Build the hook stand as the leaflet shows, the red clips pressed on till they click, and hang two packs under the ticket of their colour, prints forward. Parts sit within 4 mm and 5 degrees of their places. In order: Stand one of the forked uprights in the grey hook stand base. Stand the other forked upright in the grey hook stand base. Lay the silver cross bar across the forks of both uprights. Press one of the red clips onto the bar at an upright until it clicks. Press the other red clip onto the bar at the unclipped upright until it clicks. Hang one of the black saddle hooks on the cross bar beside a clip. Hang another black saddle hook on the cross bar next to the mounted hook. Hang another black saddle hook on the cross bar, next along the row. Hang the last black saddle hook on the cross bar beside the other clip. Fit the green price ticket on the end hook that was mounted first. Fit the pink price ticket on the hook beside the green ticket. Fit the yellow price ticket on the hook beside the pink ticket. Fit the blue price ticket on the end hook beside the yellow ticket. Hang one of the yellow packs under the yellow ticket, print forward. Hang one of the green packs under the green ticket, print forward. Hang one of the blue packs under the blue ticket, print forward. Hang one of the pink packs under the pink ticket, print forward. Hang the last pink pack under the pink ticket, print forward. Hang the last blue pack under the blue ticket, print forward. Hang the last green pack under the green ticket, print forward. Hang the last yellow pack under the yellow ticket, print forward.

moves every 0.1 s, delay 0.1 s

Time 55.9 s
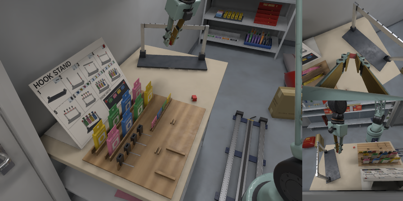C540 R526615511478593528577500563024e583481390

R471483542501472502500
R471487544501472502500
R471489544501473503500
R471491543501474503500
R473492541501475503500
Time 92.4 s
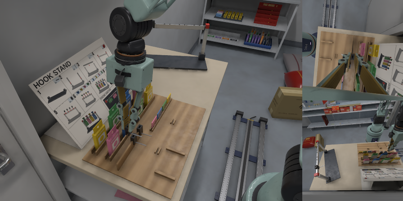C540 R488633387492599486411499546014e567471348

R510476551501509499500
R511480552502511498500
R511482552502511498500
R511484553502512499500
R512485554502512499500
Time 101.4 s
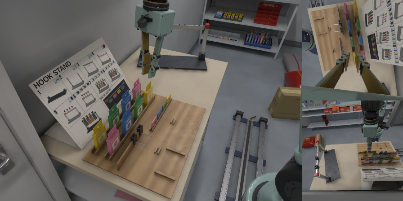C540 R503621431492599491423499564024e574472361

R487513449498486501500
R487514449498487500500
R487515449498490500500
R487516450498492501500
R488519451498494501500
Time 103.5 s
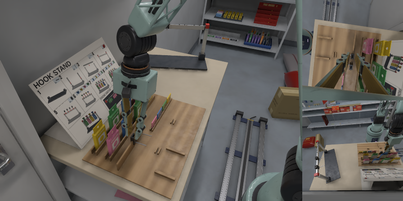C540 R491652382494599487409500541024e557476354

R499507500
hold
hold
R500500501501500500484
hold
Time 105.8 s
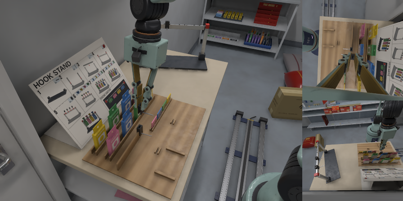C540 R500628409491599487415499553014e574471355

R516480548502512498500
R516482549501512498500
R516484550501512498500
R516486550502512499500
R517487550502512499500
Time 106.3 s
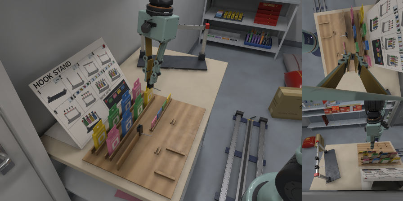C540 R508619432490599488428501569014e578472363

R517488551502512499500
R516490552501512499500
R517490551502513499500
R518490551502513499500
R518488551502512499500
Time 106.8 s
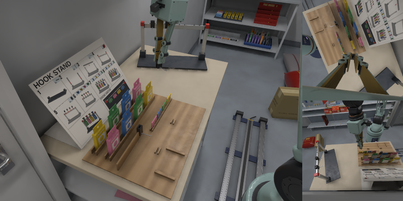C540 R518613459488599491445501584014e580476376

R518489551502512499500
R518489551501512499500
R518490551502512499500
R518491551502512499500
R518491551502513499500
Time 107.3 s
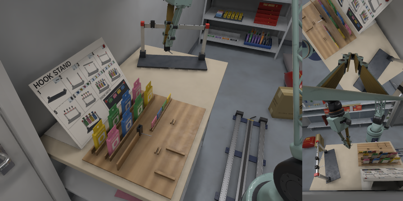C540 R529605488487599494467501594014e582482390

R518492552502513499500
R518494552501512500500
R517494552501512500500
R517495553502512500500
R517496553502512499500
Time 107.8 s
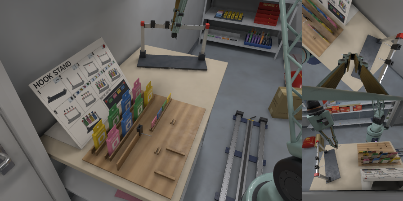C540 R538601513486599496487502599014e584492408

R516497553502512499500
R516498553502511500500
R516499552502508500500
R515500550502505500500
R512502542502503500500
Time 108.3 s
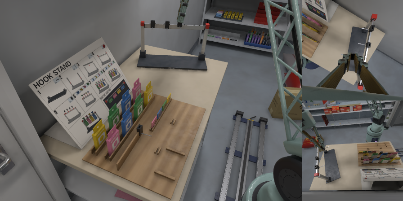C540 R547599541486599499505502600014e586507429

R509503531502502500500
R505505518
R502507509
R500507503
R500504501
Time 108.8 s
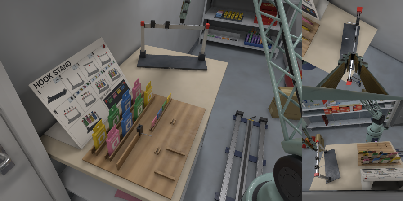C540 R551601552486599500507501600014e586515436

R499502500
hold
hold
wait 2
R501501500
R501504500
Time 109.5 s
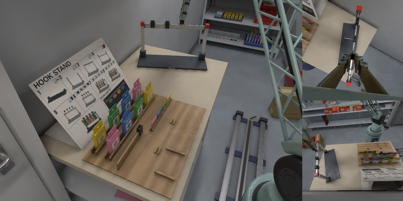C540 R551602552486599501507500600014e586514436

R501506500
R501506500
R500505500
R500505500
R500506500
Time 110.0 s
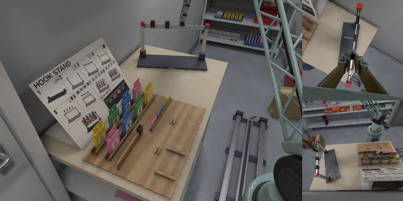C540 R551605552486599501507500600014e586514436

R500506500
R500505500
R500505500
R500505500
R500506500
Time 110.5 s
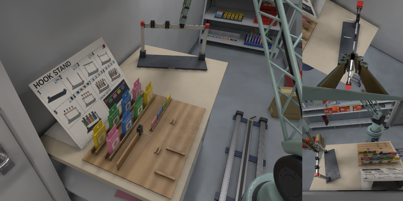C540 R551608552486599501507500600014e586515436

R500506500
hold
hold
R500500500
hold
hold
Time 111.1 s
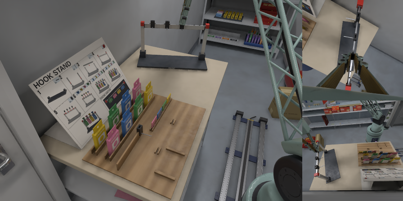C540 R551609553486599501507500600014e586515436

hold
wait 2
R500501500500500500514
R500501500500500500510
hold
hold
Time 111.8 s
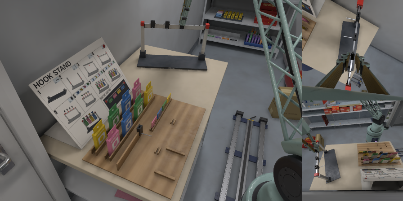C540 R551609553486599501507500600024e586515436

R500496500
R500491500
R500486498
R498485494
R495485483500499500500
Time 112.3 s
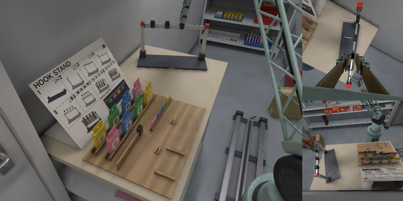C540 R551603551486599501507500600024e586513435

R491487469500498500500
R489489456500496500500
R487493449500493500500
R486497447499491500500
R486500446499489499500
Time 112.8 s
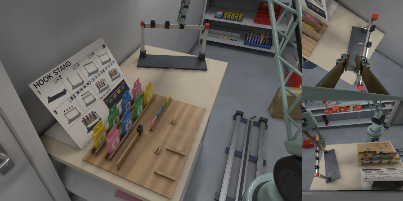C540 R545600529486599501497499600024e586496415

R486503446498487499500
R486506446498486500500
R487510447498487500500
R487512447498487500500
R486514447498486500500
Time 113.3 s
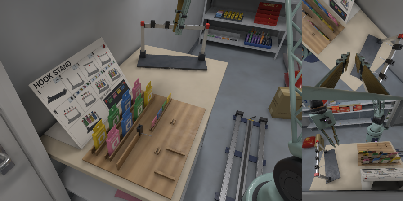C540 R537604500486599498474498596024e585484395

R487515448498486500500
R487516448498487500500
R487517448498487500500
R487516448498487500500
R487516448498487500500
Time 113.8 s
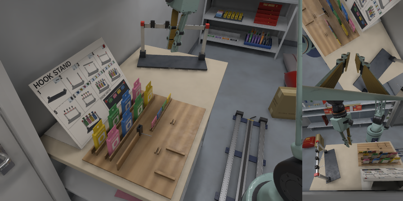C540 R530613472488599495451498587024e583477379

R486516448498486500500
R486516448498486500500
R485516449498487500500
R484516449498487500500
R482517450498487500500
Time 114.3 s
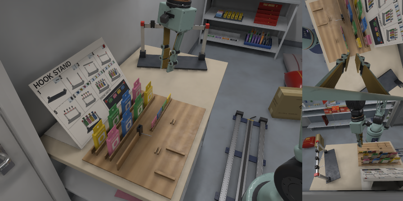C540 R521623441491599492429499570024e581472366

R481517450498487500500
R479518452498487501500
R477519452498487501500
R477520453498487501500
R475521455498488501500
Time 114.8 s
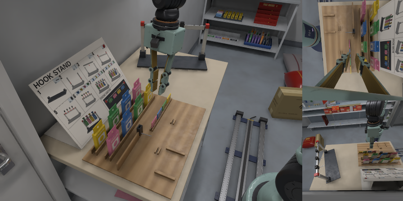C540 R510634415494599490414500551024e576471359

R474522456498490501500
R473523456498492501500
R475522461498495502500
R480519470498497502500
R486514480
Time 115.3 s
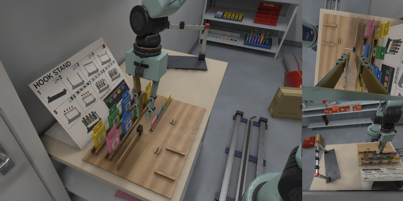C540 R498644396495599489409500541024e565473355

R491512489
R496509495
R498507499
R499503501
R499501501
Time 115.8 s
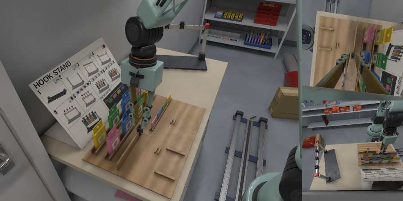C540 R496648393494599488409500541024e562475357

hold
hold
hold
R500505500
R499511499
R499514500
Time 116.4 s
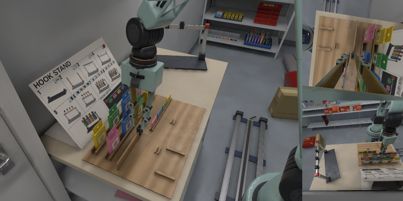C540 R496651393494599487409500541024e560475358

R500512500
R501507500
hold
R500500500
R500500500500500500484
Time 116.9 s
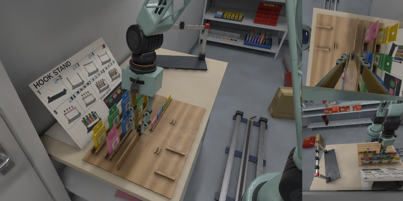C540 R496654393494599487409500541024e558477360

hold
hold
hold
hold
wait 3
R499494500
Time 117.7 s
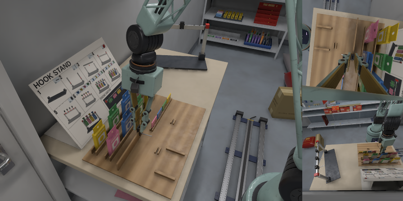C540 R496654393494599487409500541014e558477360

R500486500
R500480501
R501478503
R505481512
R511484522499501500500
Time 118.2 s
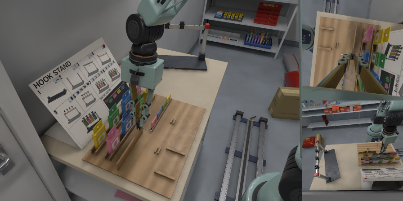C540 R497644395494599488409499541014e565474356

R517485535499503500500
R520482543500505499500
R522480547501508499500
R522481548501510498500
R523481547502512498500
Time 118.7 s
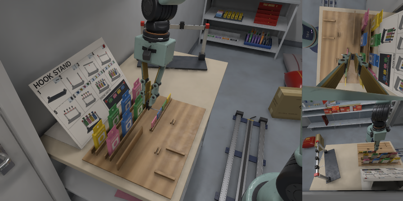C540 R508633420491599486415499553014e573473362

R522482547502512498500
R523482548502513498500
R523483549501513498500
R523482548501513498500
R523482548502512499500
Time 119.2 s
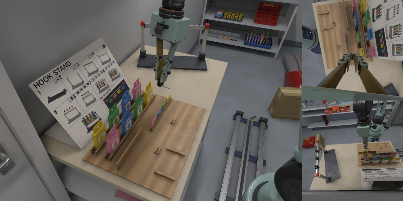C540 R521623445489599489430500572014e580474369

R523483548502512499500
R523484548501513499500
R522484549501513498500
R522483549502513498500
R522484549502513499500
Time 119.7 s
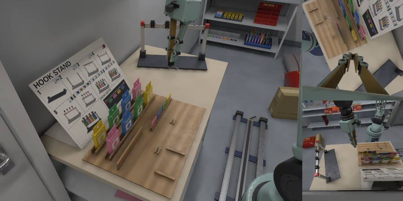C540 R532615468487599491447501585014e584476379

R522485549501513499500
R522485550501513499500
R522486550501513499500
R523487550502513499500
R523489551502513499500
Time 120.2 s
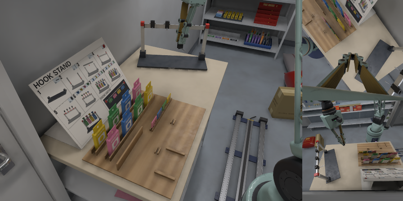C540 R546605497486599494471501596014e588482393

R523491551502513499500
R523492551502513500500
R523493550502513500500
R523494551502513500500
R523495551501513499500
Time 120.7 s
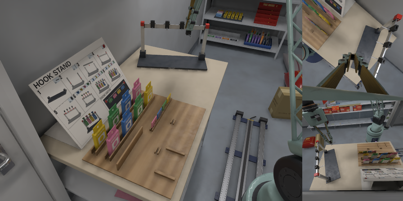C540 R559601523485599498494501600014e592491410

R524496551501512499500
R524497551502509500500
R523499549502506500500
R519501541502504500500
R514503531
